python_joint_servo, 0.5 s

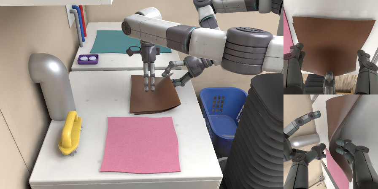R joints 82 43 -112 134 -1 -90 -73, 531 -102 82, 86 -2 -51, -51 1 -86, 24, tips 0 -21 145, 12 20 146, -12 20 146. L joints 102 -5 -103 45 -77 85 -43, 608 -104 85, -3 1 -100, -3 -100 -1, 126, tips 0 76 145, 12 -74 147, -12 -73 147. Torso joints 232. Camera 663 720 631, -2 -79 -61, -100 3 0
right.servo_j([1.436, 0.756, -1.963, 2.335, -0.020, -1.568, -1.280])
right.gripper.move(0.024)
right.move_thumb(0.000, -0.021, 0.145)
right.move_index(0.012, 0.020, 0.146)
right.move_middle(-0.012, 0.020, 0.146)
left.servo_j([1.774, -0.093, -1.792, 0.777, -1.351, 1.484, -0.751])
left.gripper.move(0.126)
left.move_thumb(0.000, 0.076, 0.145)
left.move_index(0.012, -0.074, 0.147)
left.move_middle(-0.012, -0.073, 0.147)
torso.move(0.232)

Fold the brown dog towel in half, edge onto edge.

right.servo_j([1.435, 0.756, -1.963, 2.334, -0.020, -1.568, -1.279])
left.servo_j([1.723, -0.066, -1.823, 0.861, -1.353, 1.438, -0.701])
left.move_thumb(0.000, 0.075, 0.146)
left.move_index(0.012, -0.074, 0.146)
left.move_middle(-0.012, -0.074, 0.147)
